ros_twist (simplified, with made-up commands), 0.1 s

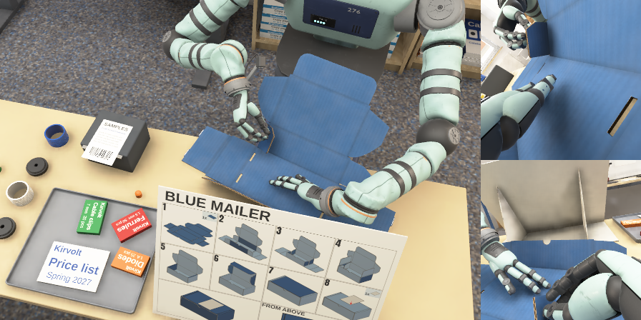R 501 -80 847, 13 82 -57, 99 -15 0, 2, tips 12 32 105, 18 47 106, 4 47 105. L 610 55 760, 2 -14 -99, 32 94 -12, 24, tips 47 -88 62, 22 -120 81, 4 -129 85. Base. Camera 1126 69 1717, -52 -17 -84, -34 94 2

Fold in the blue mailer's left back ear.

right_twist: {linear: {x: 0.002, y: 0.032, z: -0.012}, angular: {x: 0.00, y: 0.00, z: 0.00}}
right_gripper: {position: 0.003}
right_thumb: {thumb_x: 0.000, thumb_y: 0.000, thumb_z: 0.000}
right_index: {index_x: 0.000, index_y: 0.000, index_z: 0.000}
right_middle: {middle_x: 0.000, middle_y: 0.000, middle_z: 0.000}
left_twist: {linear: {x: 0.000, y: 0.000, z: 0.000}, angular: {x: 0.00, y: 0.00, z: 0.00}}
left_gripper: {position: 0.010}
left_thumb: {thumb_x: 0.000, thumb_y: 0.000, thumb_z: 0.000}
left_index: {index_x: 0.000, index_y: 0.000, index_z: 0.000}
left_middle: {middle_x: 0.000, middle_y: 0.000, middle_z: 0.000}
cmd_vel: {linear: {x: 0.000, y: 0.000}, angular: {z: 0.00}}
